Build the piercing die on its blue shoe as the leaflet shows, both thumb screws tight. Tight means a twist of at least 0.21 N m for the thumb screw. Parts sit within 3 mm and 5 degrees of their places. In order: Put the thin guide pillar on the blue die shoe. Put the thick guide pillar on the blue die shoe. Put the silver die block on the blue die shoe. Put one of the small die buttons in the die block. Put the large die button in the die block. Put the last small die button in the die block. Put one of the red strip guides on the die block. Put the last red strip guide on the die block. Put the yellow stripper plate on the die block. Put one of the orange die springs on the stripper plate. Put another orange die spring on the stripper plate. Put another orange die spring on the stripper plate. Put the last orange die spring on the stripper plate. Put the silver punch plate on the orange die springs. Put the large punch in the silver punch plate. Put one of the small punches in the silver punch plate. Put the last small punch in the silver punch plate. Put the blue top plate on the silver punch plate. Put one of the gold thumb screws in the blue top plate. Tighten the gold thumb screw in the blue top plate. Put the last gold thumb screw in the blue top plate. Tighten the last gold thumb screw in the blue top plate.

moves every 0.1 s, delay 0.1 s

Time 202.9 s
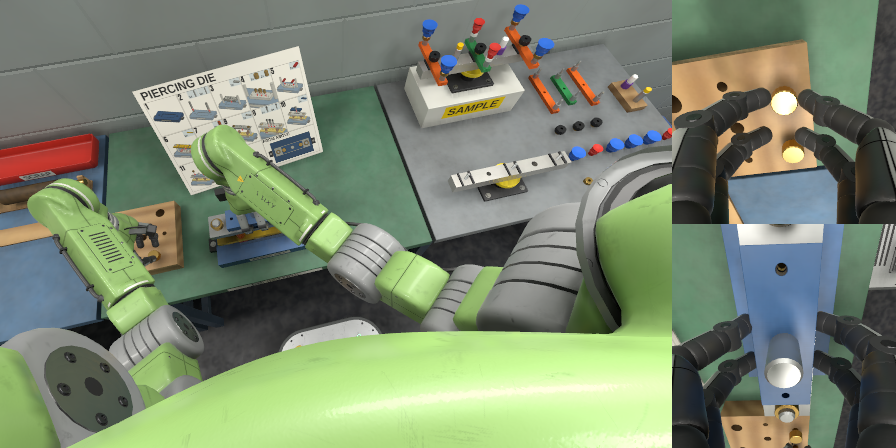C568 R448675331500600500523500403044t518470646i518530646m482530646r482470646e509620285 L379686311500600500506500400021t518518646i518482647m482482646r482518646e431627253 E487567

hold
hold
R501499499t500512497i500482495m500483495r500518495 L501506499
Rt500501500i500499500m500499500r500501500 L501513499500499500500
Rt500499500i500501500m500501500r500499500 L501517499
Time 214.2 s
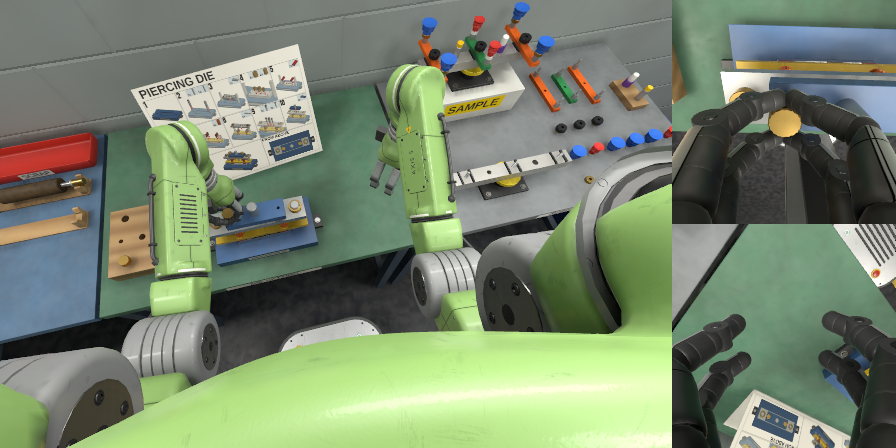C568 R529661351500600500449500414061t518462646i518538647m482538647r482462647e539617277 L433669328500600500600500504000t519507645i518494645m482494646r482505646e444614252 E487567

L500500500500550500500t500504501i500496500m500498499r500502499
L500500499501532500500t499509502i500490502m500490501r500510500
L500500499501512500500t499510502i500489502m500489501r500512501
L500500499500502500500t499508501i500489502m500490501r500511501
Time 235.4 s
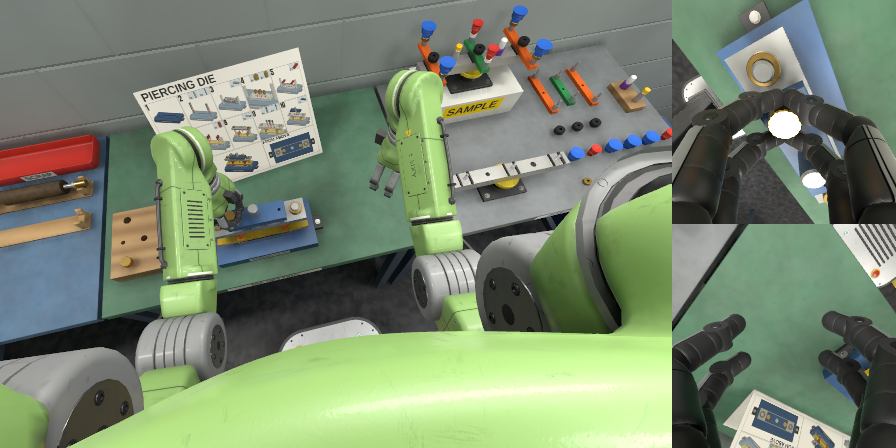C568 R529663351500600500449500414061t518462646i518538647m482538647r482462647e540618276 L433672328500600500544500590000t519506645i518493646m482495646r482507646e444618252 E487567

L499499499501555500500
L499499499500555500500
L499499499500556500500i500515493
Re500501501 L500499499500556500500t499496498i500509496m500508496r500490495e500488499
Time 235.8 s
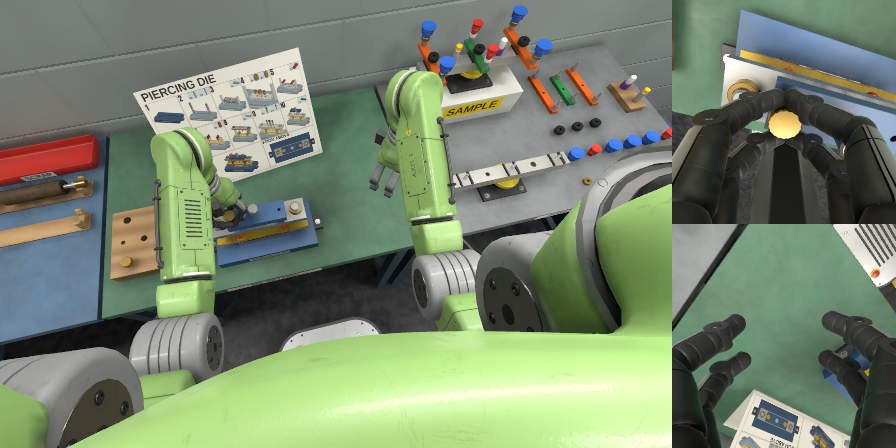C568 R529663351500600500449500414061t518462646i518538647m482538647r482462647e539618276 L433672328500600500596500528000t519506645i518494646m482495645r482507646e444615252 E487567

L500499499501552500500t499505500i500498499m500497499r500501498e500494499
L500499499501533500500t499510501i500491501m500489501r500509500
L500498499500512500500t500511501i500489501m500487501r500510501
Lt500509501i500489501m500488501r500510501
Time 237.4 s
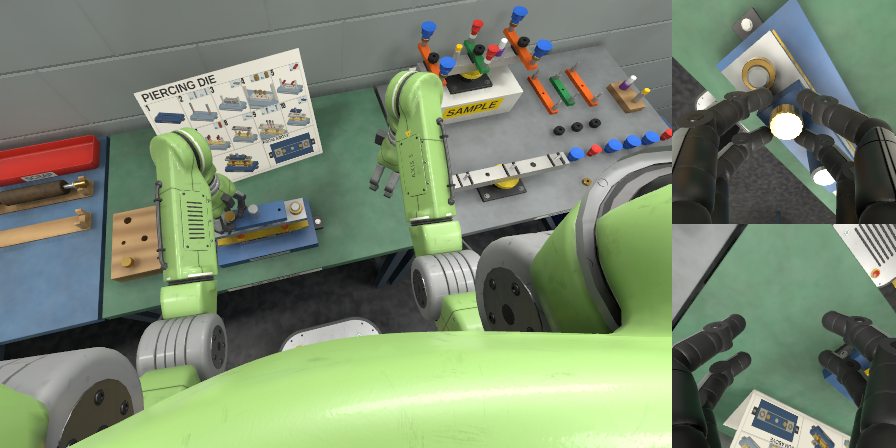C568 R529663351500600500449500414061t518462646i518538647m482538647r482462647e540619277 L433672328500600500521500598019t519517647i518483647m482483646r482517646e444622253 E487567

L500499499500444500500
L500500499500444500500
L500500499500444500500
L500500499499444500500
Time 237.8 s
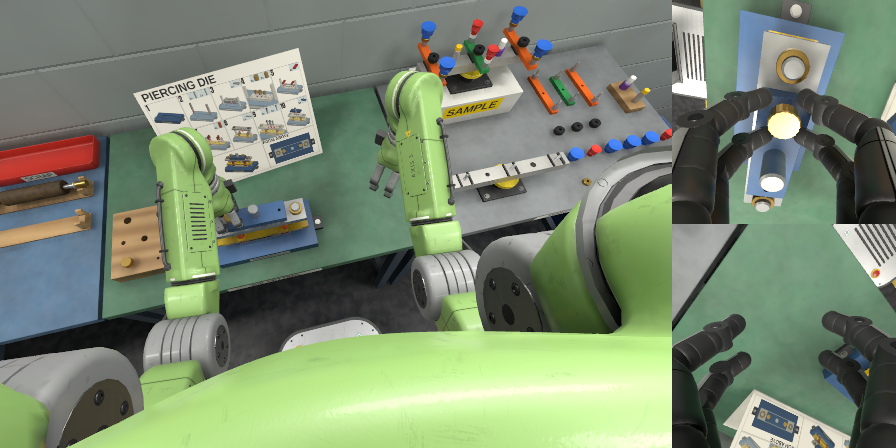C568 R529663351500600500449500414061t518462646i518538647m482538647r482462647e540619277 L433672328500600500442500582019t519517647i518483647m482483646r482517646e444626253 E487567

L500499499499445500500
L500499499500445500500
L500499499500444500500
L501500499500444500500
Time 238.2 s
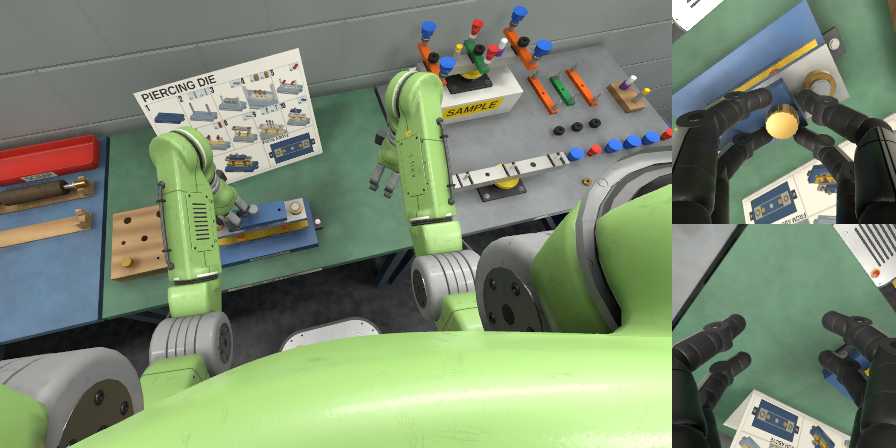C568 R529663351500600500449500414061t518462646i518538647m482538647r482462647e540619277 L433672328500600500401500513019t519517647i518483647m482484646r482517646e444629254 E487567

L501500500500444500500
L500499500500445500500
L500499499500444500500
L500500499500444500500
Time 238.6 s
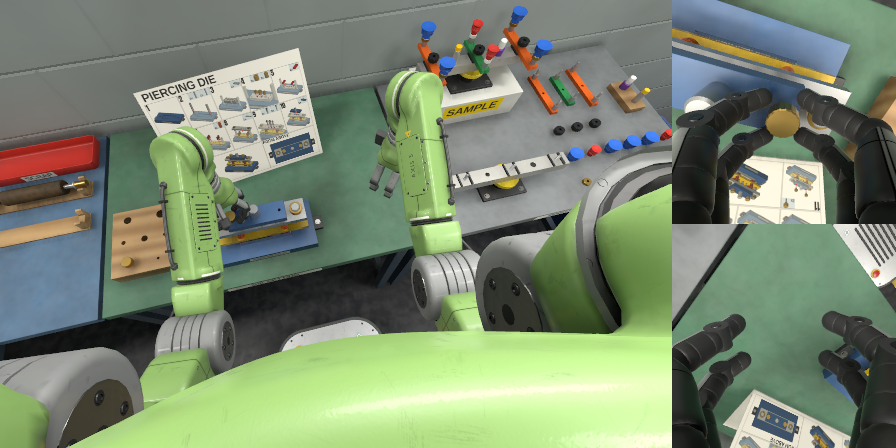C568 R529663351500600500449500414061t518462646i518538647m482538647r482462647e540619276 L433672328500600500424500435017t519517647i518484646m482483646r482517646e443632255 E487567

L500500499500444500500
L500499499500445500500
L500499499500445500500
L500499499500444500500
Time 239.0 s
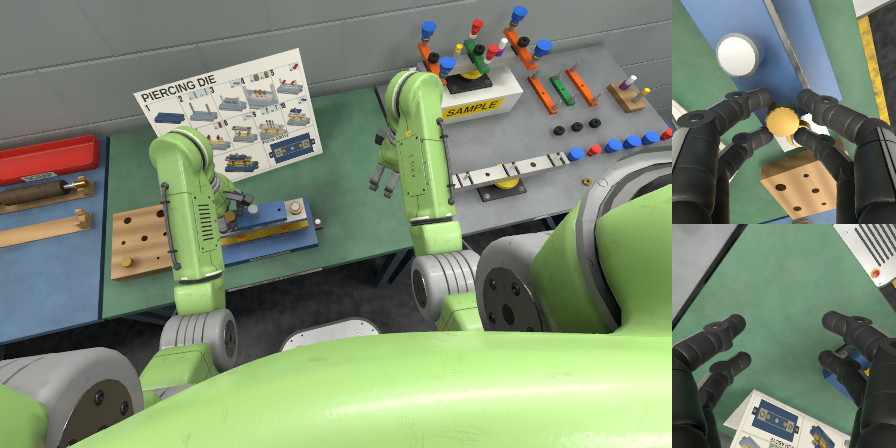C568 R529663351500600500449500414061t518462646i518538647m482538647r482462647e540619276 L433672328500600500496500400018t519517647i518483647m482483646r482517646e443635256 E487567

L500500499500444500500
L500500499500444500500t500497500i500503500m500502500r500498500
L500499499500445500500t500495500i500505500m500505500r500495500
L500499499500448500500t500495500
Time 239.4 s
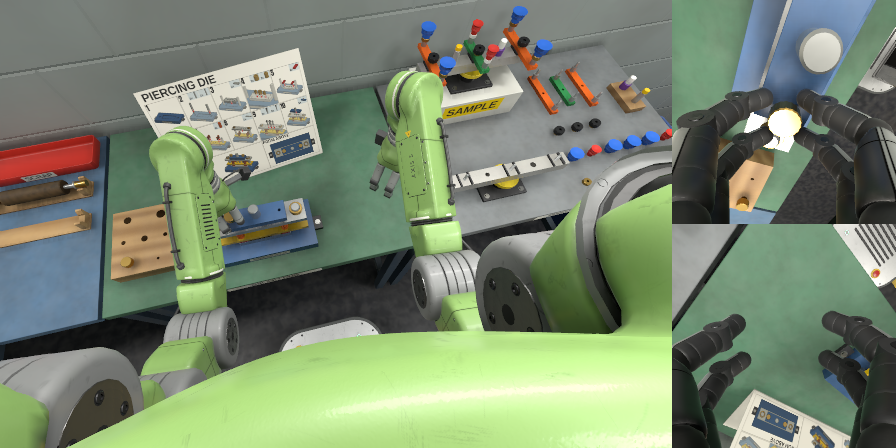C568 R529663351500600500449500414061t518462646i518538647m482538647r482462647e540619276 L433672328500600500571500430015t519516647i518484647m482484646r482516646e443637257 E487567

L501499498500467500500t500495500i500505500m500505500r500495500
Lt499500500i500505500m500505500r500495500
L500500499t500501500i500505500m500505500r500495500
Li500501500m500505500r500495500
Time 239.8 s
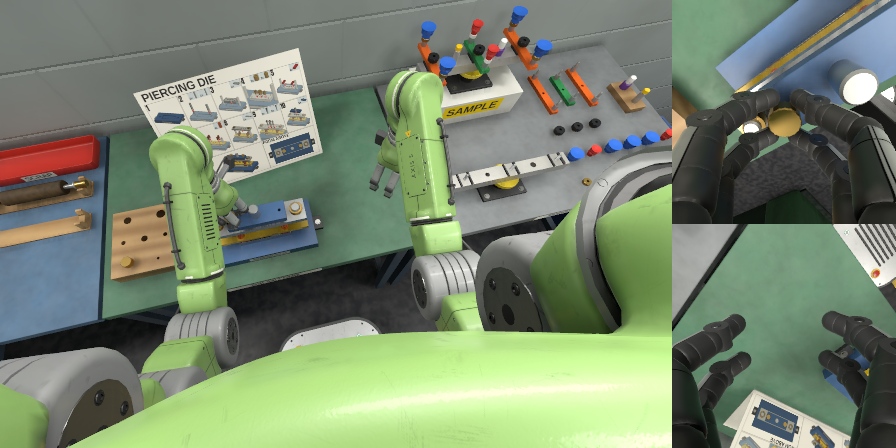C568 R529663351500600500449500414061t518462646i518538647m482538647r482462647e540619276 L433672328500600500593500463007t518512647i518489647m482490647r482510647e443637257 E487567

Lm500505500r500495500e500493496
Lt500496499i500505498m500504498r500496498
Lt500492497i500512495m500509495r500490495
L500499499501504500500t500488495i500517492m500514492r500485492
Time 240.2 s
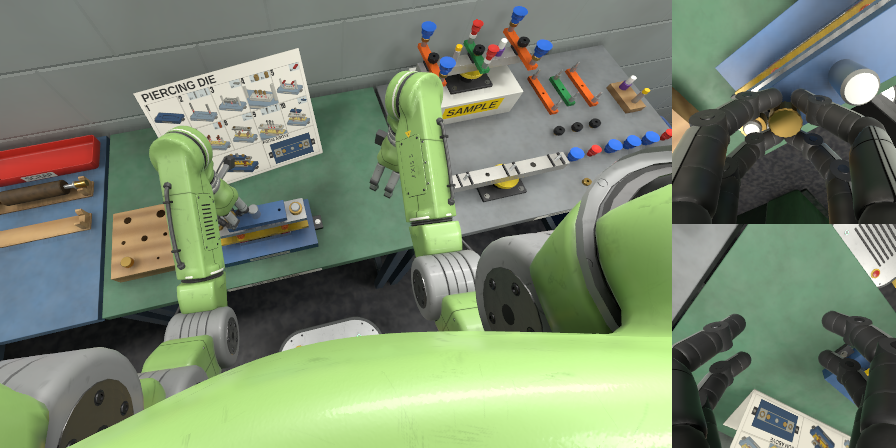C568 R529663351500600500449500414061t518462646i518538647m482538647r482462647e540619276 L433672328500600500593500462004t519511646i518491647m482494646r482507646e443637257 E487567

L500499499501523500500t500491496i500515493m500512494r500487493
L500499499500543500500t500494498i500511495m500510496r500489495
L500499498500553500500t499494497i500512495m500511495r500488494
L500499498500555500500t499492497i500513494m500513494r500486494
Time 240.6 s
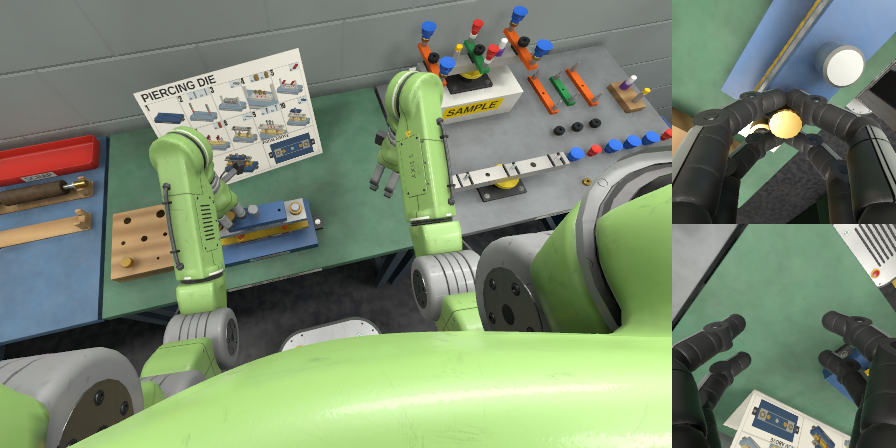C568 R529663351500600500449500414061t518462646i518538647m482538647r482462647e540619276 L433672328500600500561500421000t519508645i518494646m482495646r482507646e443636256 E487567

L500499498500555500500t499491496i500516493m500515493r500484493
L500499498500556500500r500484492
L499499498500556500500
L499499498500556500500i500516492r500484492
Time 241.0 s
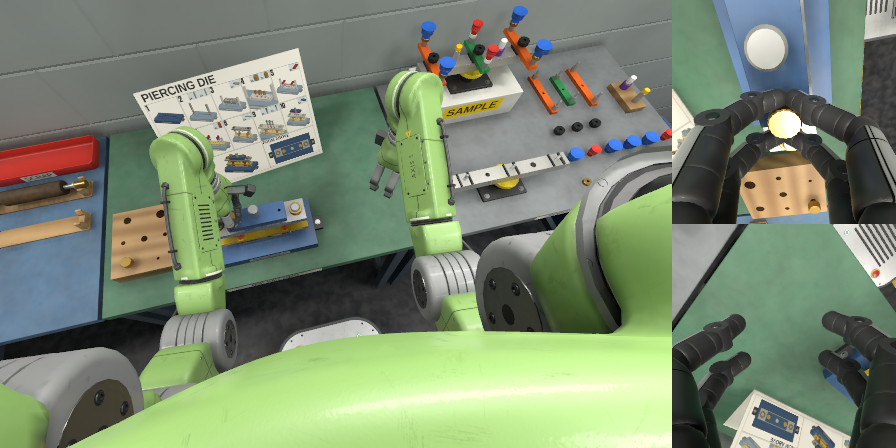C568 R529663351500600500449500414061t518462646i518538647m482538647r482462647e540619276 L433672328500600500483500401000t519507645i518494646m482495646r482506646e443633255 E487567

L499499498500555500500
L499499498500555500500
L499499498500555500500
L499499498500555500500
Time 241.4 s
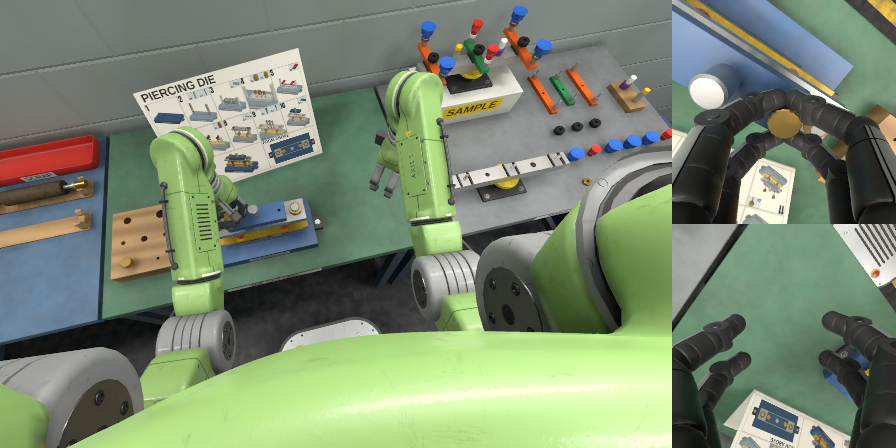C568 R529663351500600500449500414061t518462646i518538647m482538647r482462647e539619276 L433672328500600500416500445000t519507645i518494646m482495646r482506646e443631255 E487567

L499499498500556500500
L499499498500556500500
L499499498500556500500
L498499498501555500500
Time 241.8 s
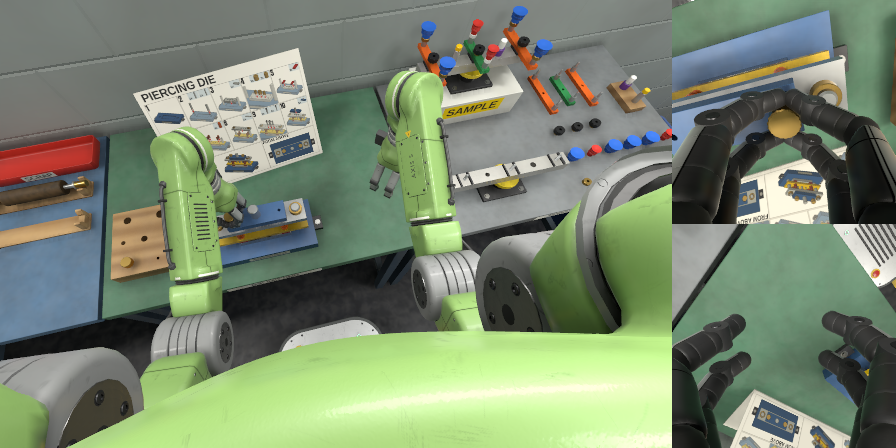C568 R529663351500600500449500414061t518462646i518538647m482538647r482462647e539619276 L433672328500600499403500525000t519507645i518495646m482495646r482506646e443628254 E487567

L498499499501555500500
L499499499500555501500
L499499499500556501500
L498499499500556500500
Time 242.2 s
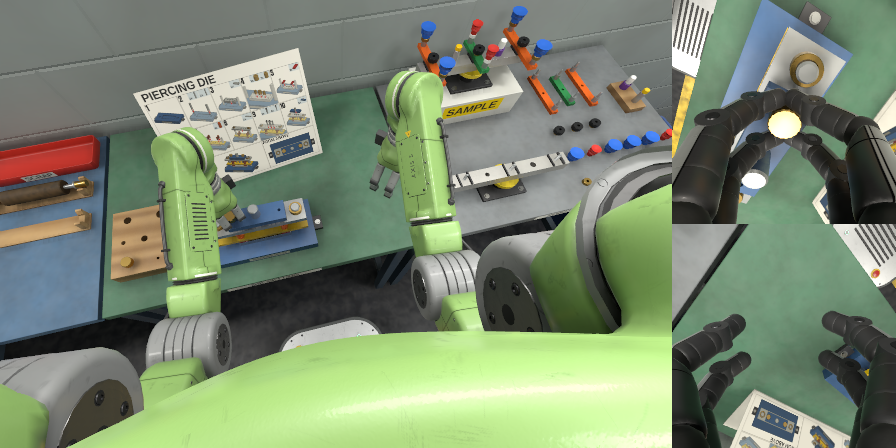C568 R529663351500600500449500414061t518462646i518538647m482538647r482462647e539619277 L433672328500600500452500588000t519507645i518495646m482495646r482506646e444625253 E487567

L498499499500555500500
L499499499501555500500
L499499499501556500500
L499499499500555500500
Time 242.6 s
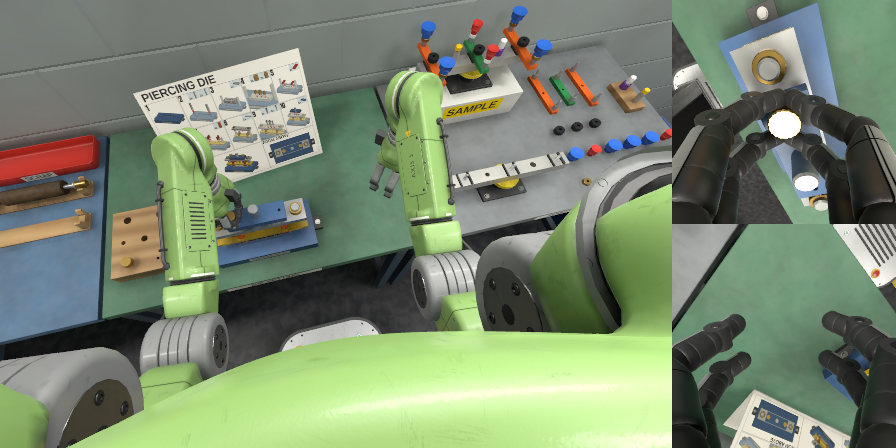C568 R529663351500600500449500414061t518462646i518538647m482538647r482462647e539619277 L433672328500600500532500595000t519507645i518495646m482495646r482506646e444621253 E487567

L499499499500555500500
L499499499501556500500
L499499499501556500500
L499499499500555500500
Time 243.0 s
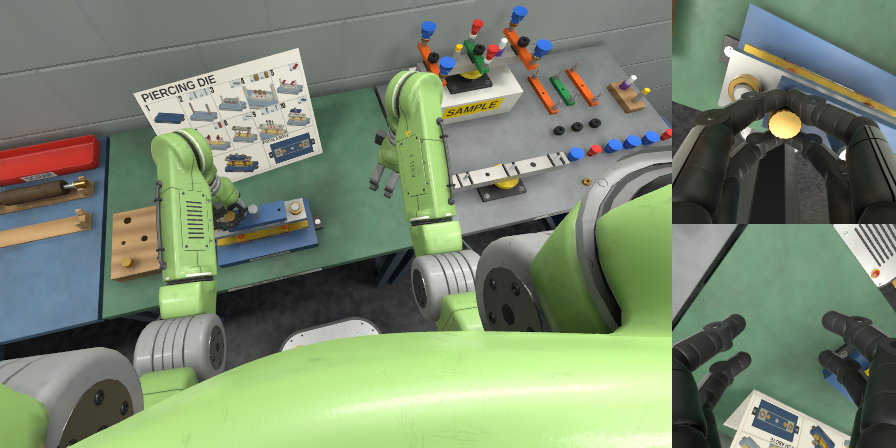C568 R529663351500600500449500414061t518462646i518538647m482538647r482462647e539619277 L433672328500600500591500541000t519507645i518495646m482495646r482506646e444618252 E487567

L500499499500555500500t500496498i500509495m500509495r500490495
L500499499500552500500t500503500i500497499m500497499r500501499
Re500501501 L500499499500533500500t500509501i500489501m500489501r500509500e500488499
L500499499501512500500t499509501i500488501m500488501r500510500
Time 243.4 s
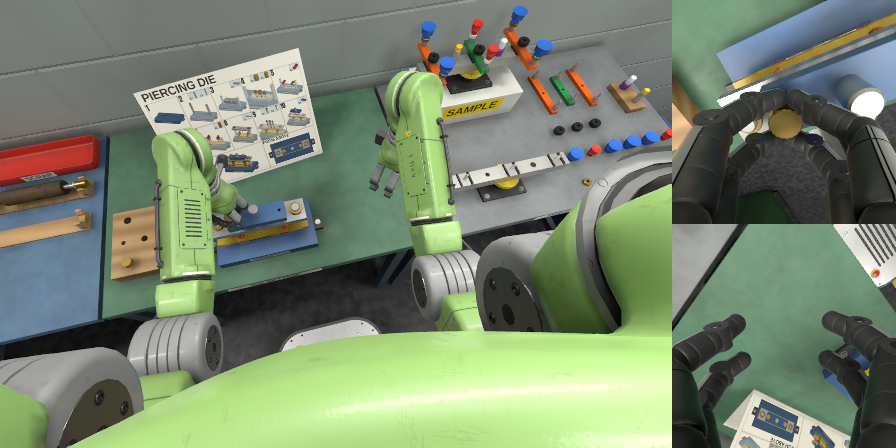C568 R529663351500600500449500414061t518462646i518538647m482538647r482462647e540620276 L433673328500600500596500474003t519511646i518492645m482492645r482509646e444614252 E487567

Lt499508501i500489501m500488501r500510500
L500500498500500500500t500503501i500495501m500495501r500506501
Lt500500501i500499500m500499500r500502500
Lt500499500m500501500r500499500
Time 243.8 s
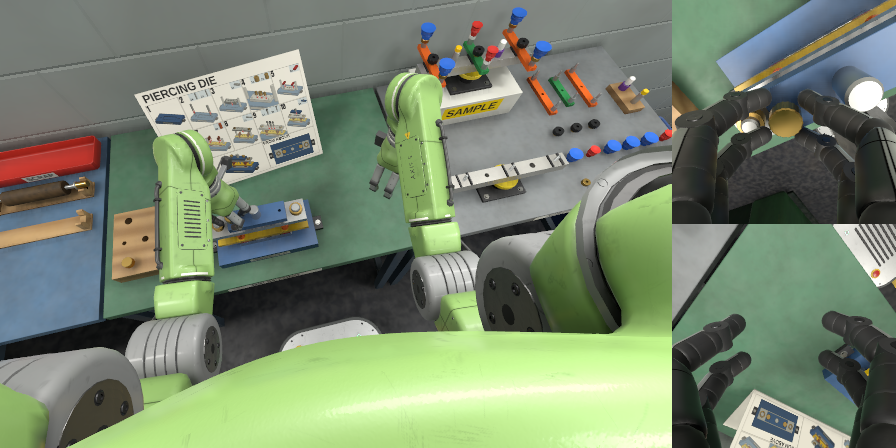C568 R529664351500600500449500414061t518462646i518538647m482538647r482462647e540620277 L433673328500600500596500472020t518518647i518482647m482482647r482518646e444614252 E487567

L501499499500496500500
L501499499500478500500i500501500
L500500499500459500500
L500500499500450500500
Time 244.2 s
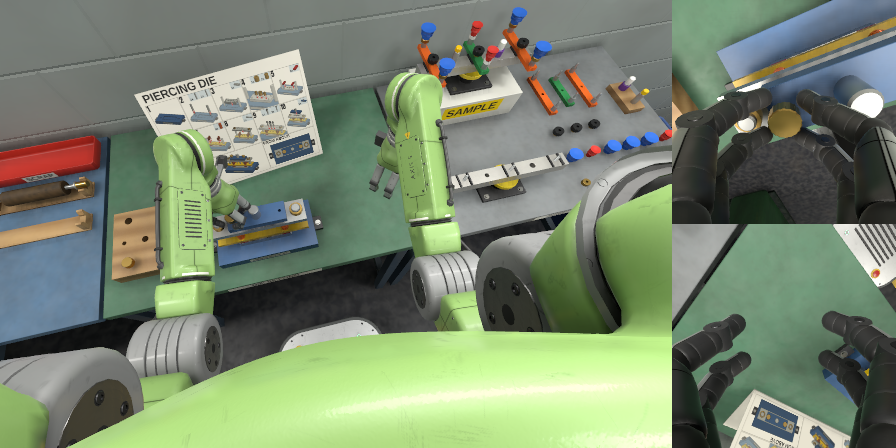C568 R529664351500600500449500414061t518462646i518538647m482538647r482462647e540620277 L433673328500600500600500503018t518517647i518483647m482483647r482517646e444616252 E487567

L500499499500448500500
L500499499500447500500
L500500499500447500500
L500500499500448500500r500501501
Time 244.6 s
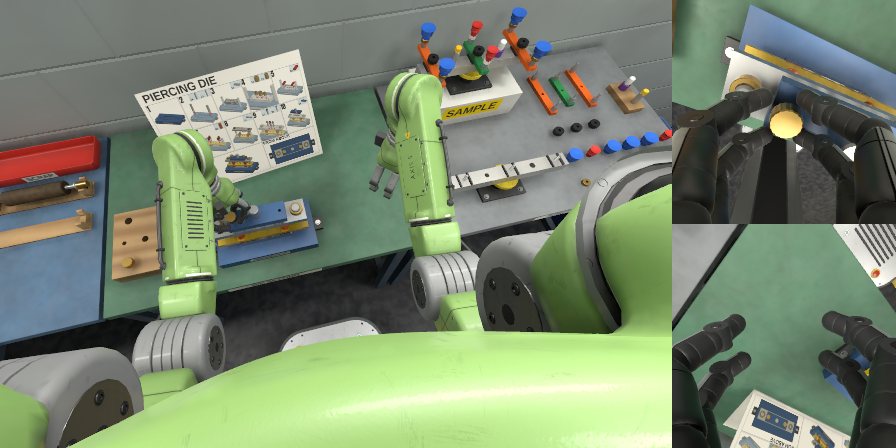C568 R529664351500600500449500414061t518462646i518538647m482538647r482462647e540620277 L433673328500600500569500573018t518517647i518483647m482483647r482515646e444619252 E487567

L501500499500448500500r500502501
L500499499500447500500
L500499499500447500500
L500499499500448500500
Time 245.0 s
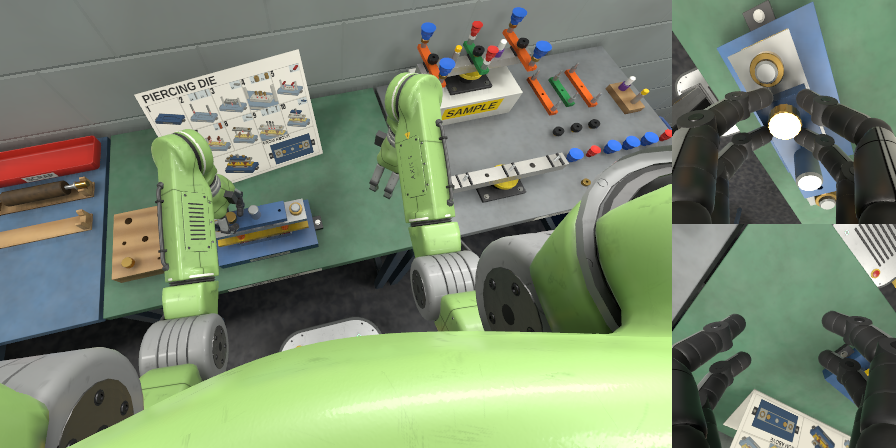C568 R529664351500600500449500414061t518462646i518538647m482538647r482462647e540620277 L433673328500600500498500600018t518517647i518483647m482483647r482517647e444623252 E487567

L500499499500448500500
L501500499500448500500
L500500499500448500500
L500500499500448500500
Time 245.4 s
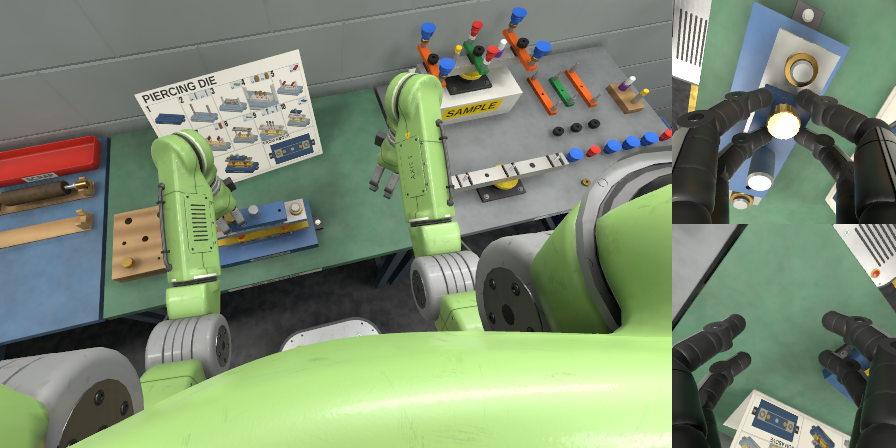C568 R529664351500600500449500414061t518462646i518538647m482538647r482462647e540620277 L433673328500600500429500570018t518517647i518483647m482483647r482517647e444626253 E487567

L500499499499447500500
L501499499499448500500
L500499500500448500500
L500500500500448500500
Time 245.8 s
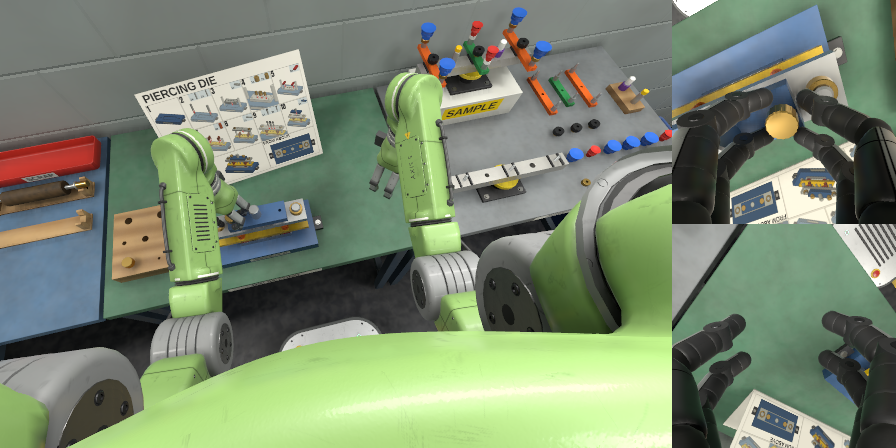C568 R529664351500600500449500414061t518462646i518538647m482538647r482462647e540620277 L433673328500600500400500499018t518517647i518483647m482484646r482517647e444629254 E487567

L501500499500448500500
L501499499500447500500
L500500499500448500500
L499500499500448500500
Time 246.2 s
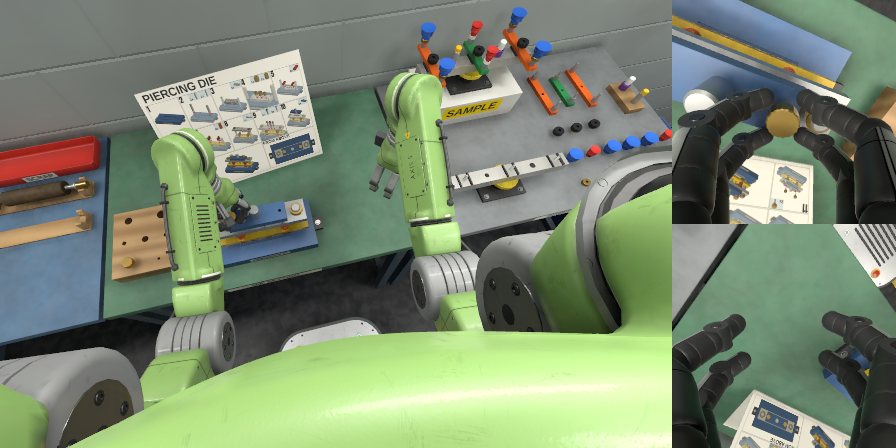C568 R529664351500600500449500414061t518462646i518538647m482538647r482462647e540620277 L433673328500600500429500429016t518517647i518485646m482483646r482517647e443632255 E487567

L500500499500448500500
L500499499500447500500
L500499499500448500500t500497500i500503500m500502500r500497500
L501499499500447500500t500495500i500505500m500504500r500495500
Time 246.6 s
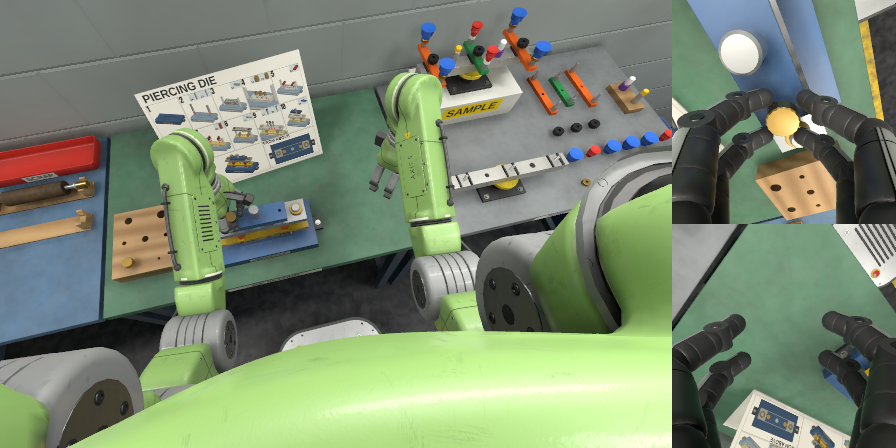C568 R529664351500600500449500414061t518462646i518538647m482538647r482462647e540620276 L433673328500600500500500400017t518516647i518484647m482483646r482516647e443635256 E487567

L501500499500451500500t500495500m500504500r500495500
L500499499500469500500t500495500i500505500m500504500r500495500
Lt500495500i500505500m500505500r500495500
Lt500499500i500505500r500495500
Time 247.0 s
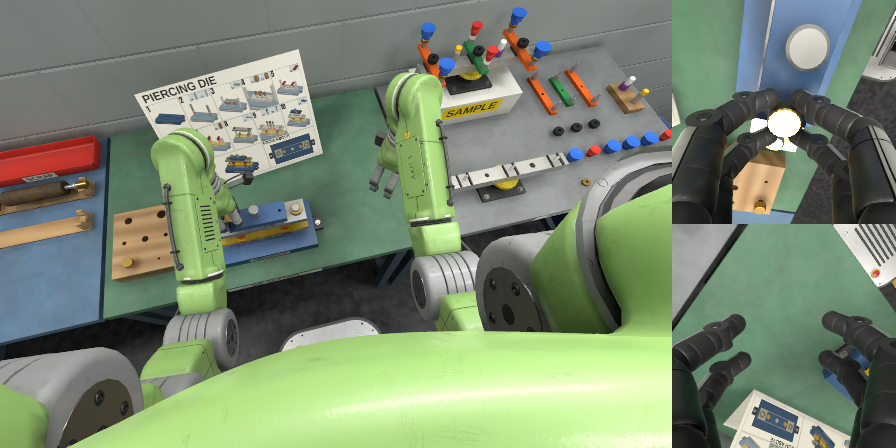C568 R529664351500600500449500414061t518462646i518538647m482538647r482462647e540620276 L433673328500600500545500411006t518511647i518489647m482488646r482510647e443636256 E487567

Lt500500499i500506499m500505500r500495499
L499500499500504500500i500506499m500505500r500495499
L499500499500522500500m500505500r500496500
L500500498500542500500t500494498i500509496m500506497r500492497
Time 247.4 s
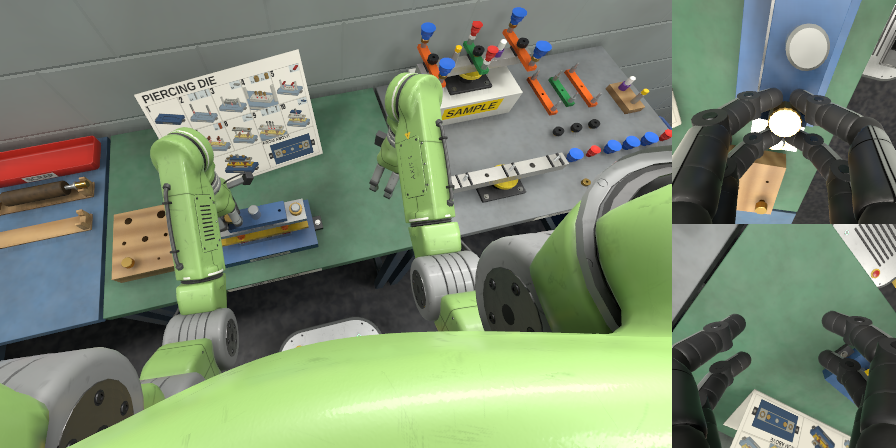C568 R529664351500600500449500414061t518462646i518538647m482538647r482462647e540620276 L433673328500600500533500405005t519512647i518491648m482493647r482508647e443636256 E487567

L500500498500551500500t500485494i500521489m500518490r500480489
L500500498500553500500t500478488i500532480m500528481r500470480
L499499498500554500500t500478488i500534478m500530480r500468479
L499499498500554500500t499481489i500532479
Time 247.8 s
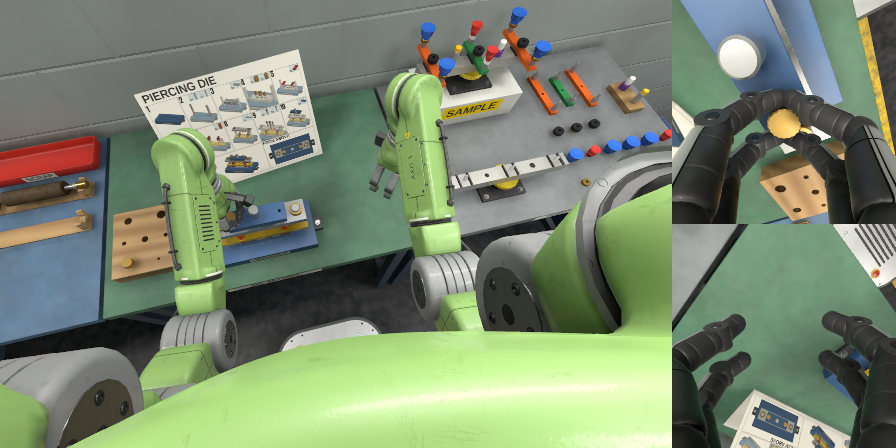C568 R529664351500600500449500414061t518462646i518538647m482538647r482462647e539620276 L433673328500600499457499410000t519504644i518494646m482495645r482505646e443634255 E487567

L499499498501554500500
L499498498501554500500t499483490
L499499498500553500500
L499499499500553500500
